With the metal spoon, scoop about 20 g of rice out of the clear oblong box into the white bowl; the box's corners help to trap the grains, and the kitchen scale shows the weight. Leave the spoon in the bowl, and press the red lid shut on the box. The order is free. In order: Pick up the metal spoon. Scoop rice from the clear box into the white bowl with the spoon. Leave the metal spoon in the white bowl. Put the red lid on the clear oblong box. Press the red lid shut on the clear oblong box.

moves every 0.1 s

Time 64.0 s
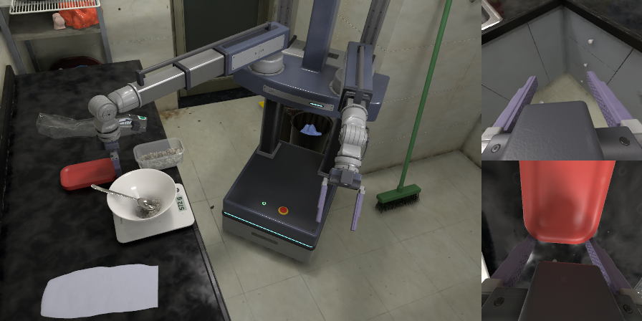C544 R410722466501600501465500594080e428660483 L572696396479557421403499525080e591660470

R500499500500500500460
hold
R501499500500500500460
R501499500500500500460
R500499500500500500460
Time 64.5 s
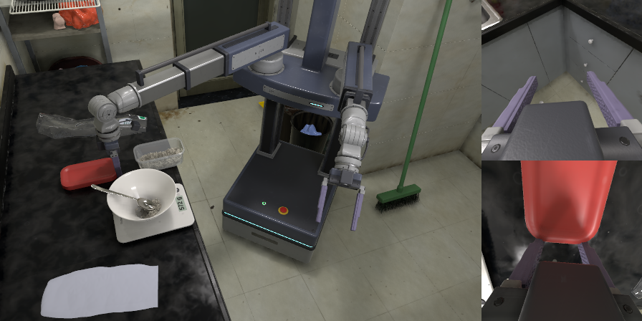C544 R410722466501600501465500594050e428660483 L572696396479557421403499525080e591660470

R500499500500500500460
R500499500500500500490
R500499500500500500490
R500499500500500500490
hold
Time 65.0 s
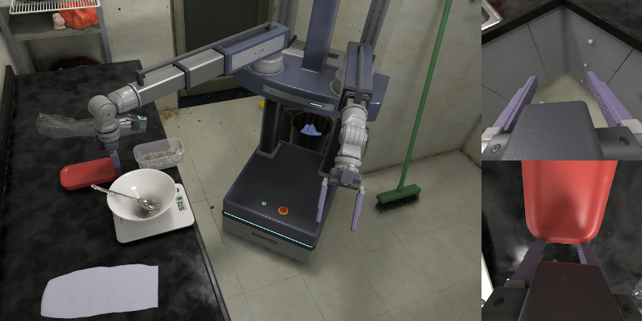C544 R410722466501600501465500594049e428660483 L572696396479557421403499525080e591660470

hold
hold
hold
hold
R501498501 L501498500
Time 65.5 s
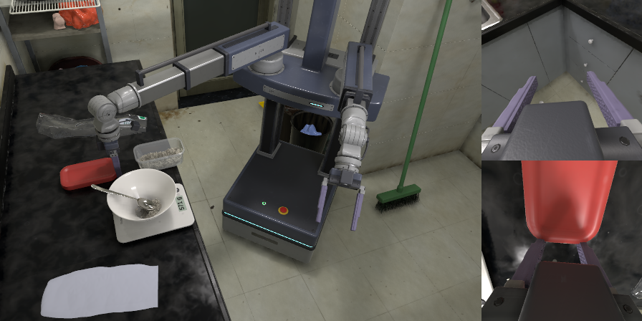C544 R410722466501600501465500594049e428660483 L572696396479557421403499525080e591660470

R501493501e501494501 L501493500e500494500
R500484500e501486501 L500485501e500486500
R500476500e501480500 L500477501e500480501
R500471500e501477501 L500472500e500477502
R501470500e501478501 L501470500e501478502
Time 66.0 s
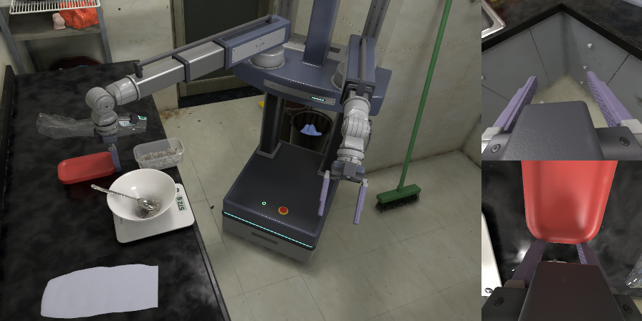C544 R410716466501600501465500594049e428652483 L572689396479557421403499525080e591652470

R501470500e501478501 L501471500e501478502
R500472500e501478501 L500476500e500478500
R500479500e501480501 L500483500e499480497
hold
hold
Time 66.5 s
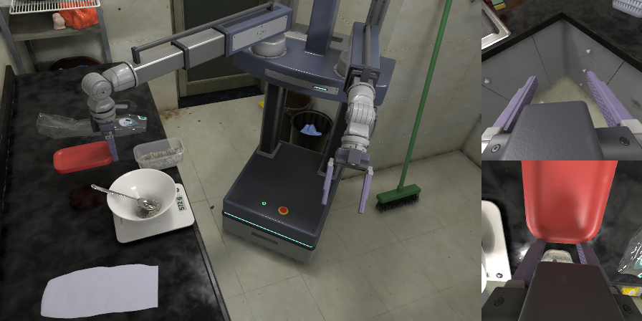C544 R410704466501600501465500594049e428641483 L572677396479557421403499525080e591641470

hold
hold
hold
hold
hold
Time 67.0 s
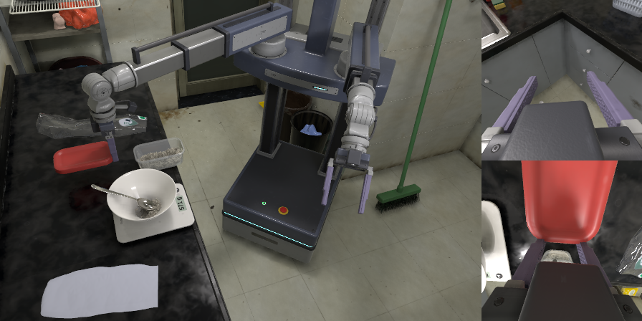C544 R410704466501600501465500594049e428642483 L572678396479557421403499525080e591642470

hold
hold
hold
hold
hold
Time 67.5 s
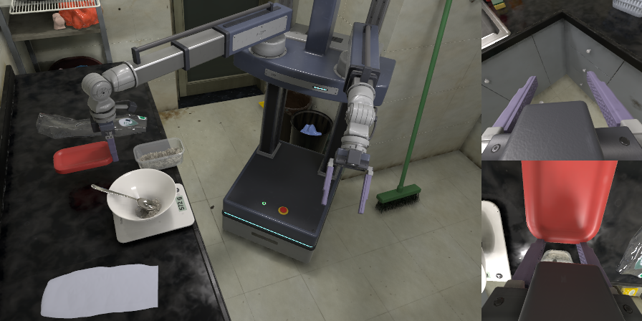C544 R410704466501600501465500594049e428642483 L572678396479557421403499525080e591642470

hold
hold
hold
hold
hold
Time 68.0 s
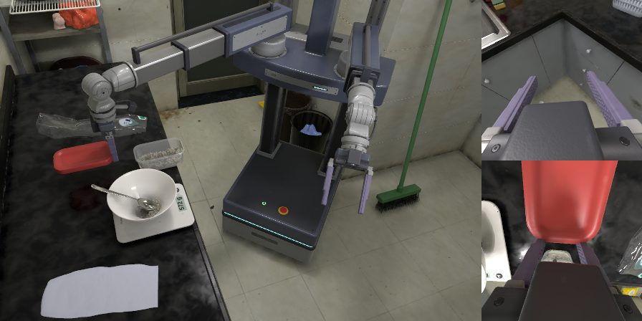C544 R410704466501600501465500594049e428642483 L572678396479557421403499525080e591642470

hold
hold
hold
hold
hold
